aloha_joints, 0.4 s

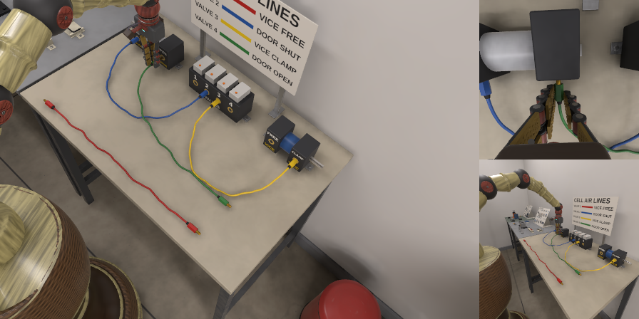R joints 7 48 15 60 0 56 18, 786 -94 58, 0 0 -100, -43 -91 0, 15. Torso joints 248. Base. Camera -144 -573 1115, 52 6 -85, 28 -95 10
[0.124, 0.839, 0.269, 1.041, -0.002, 0.985, 0.316, 0.11, 0.248, 0.000, 0.000, 0.000]

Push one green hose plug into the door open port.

[0.127, 0.866, 0.256, 1.009, -0.003, 1.002, 0.314, 0.00, 0.248, 0.000, 0.000, 0.000]
